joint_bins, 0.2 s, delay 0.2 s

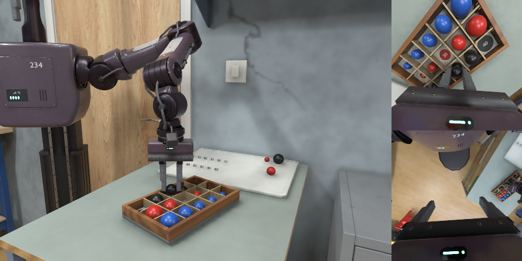R joints 158 11 -119 84 80 115 -42, 307 17 470, 0 0 -100, 0 100 0, 110. L joints -20 114 2 108 -64 16 -67, 396 449 51, 0 0 -100, -7 -100 0, 27. Torso joints 737. Base. Camera 1054 442 336, -97 10 -21, 10 99 1

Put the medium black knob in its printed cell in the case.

128 128 128 128 128 128 128 255 127 128 129 127 128 128 128 97 128 128 128 128
